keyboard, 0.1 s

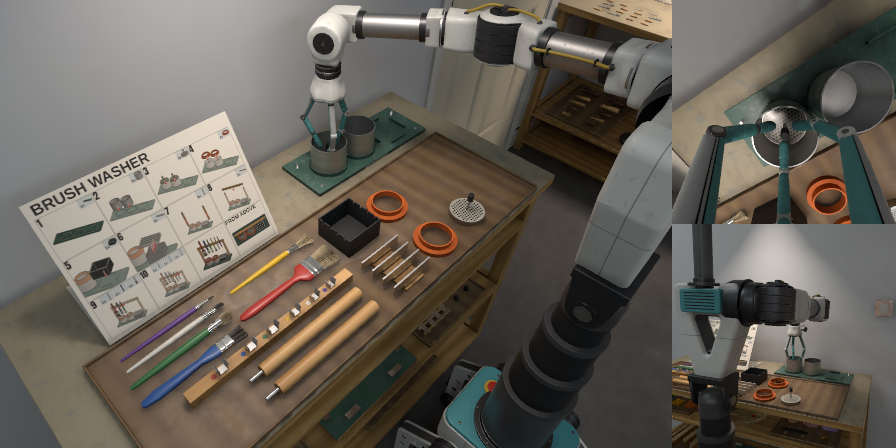R -8 778 1037, 0 100 0, 96 0 -29, 29, tips 0 -21 199, 18 11 200, -18 10 199. Base. Camera 851, 1 72 70, 100 -2 0

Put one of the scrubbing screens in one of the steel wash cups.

> r4
